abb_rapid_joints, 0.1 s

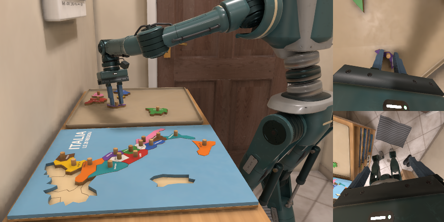R joints 95 34 -61 119 -69 115 -90, 332 -120 331, 0 0 -100, 0 -100 0, 110. L joints 51 62 -55 68 -106 97 0, 428 506 32, -24 1 -97, 3 100 0, 27. Torso joints 447. Base. Camera -607 1014 375, 77 -55 -32, -59 -81 0
T_ROB_R: MoveAbsJ [95.3,34.3,-61.3,118.8,-69.4,114.9,-89.7], vmax, fine, tool0;
T_ROB_R: g_MoveTo 110.0;
T_ROB_L: MoveAbsJ [50.6,61.7,-55.4,68.0,-105.9,96.6,0.0], vmax, fine, tool0;
T_ROB_L: g_MoveTo 26.7;
Set_torso [446.9];
Set_base [0.0,0.0,0.0];

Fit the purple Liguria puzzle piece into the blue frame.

T_ROB_L: g_MoveTo 0.0;
Set_base [-0.1,0.0,0.0];
